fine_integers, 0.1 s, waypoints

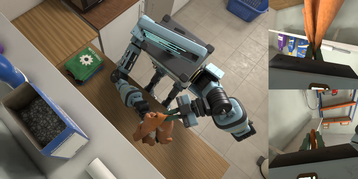R 499 269 1166, 35 93 14, -94 35 0, 20. L 494 219 1458, 76 -53 -37, 57 82 0, 7. Base. Camera 696 253 2134, -29 -26 -92, -70 72 2
49910,26898,116578,-8613,12351,9883,1972,49383,21864,145765,5893,18862,-3969,721,0,0,0

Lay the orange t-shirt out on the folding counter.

49905,26900,116570,-8602,12355,9867,12,49380,21845,145758,5901,18853,-3980,621,15,23,1
